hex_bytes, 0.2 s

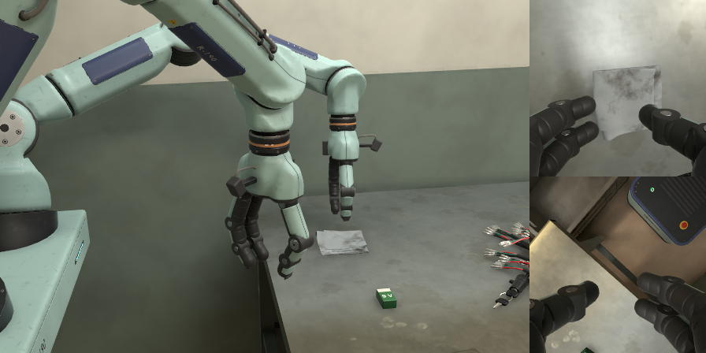R -4 433 869, -2 100 2, -73 -3 69, 39, tips 0 -32 177, 15 30 178, -15 30 178. L 164 528 1306, 0 99 -17, 1 -17 -99, 44, tips 0 34 177, 15 -32 178, -15 -32 178. Camera 606, -1 32 95, 100 3 0

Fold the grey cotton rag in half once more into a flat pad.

800800800800800800BEE8008008008008008008008008008248B27F39897FC7FDB5B800800800800800800800800800
